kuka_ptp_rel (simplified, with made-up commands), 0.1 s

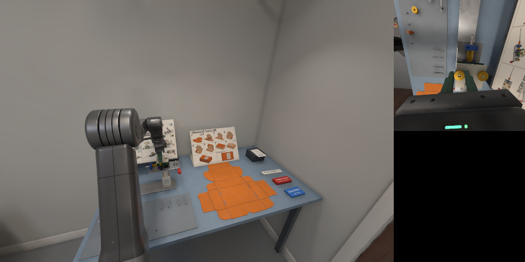R joints 25 38 63 0 79 -100, 549 -299 240, 0 0 -100, 97 -26 0, 25. Torso joints 416. Camera -97 -59 707, 71 -58 -40, -63 -78 0

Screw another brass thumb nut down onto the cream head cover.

PTP_REL {A1 0.00, A2 -0.02, A3 0.05, A4 -0.01, A5 -0.06, A6 11.69}
GRIP(0.3)
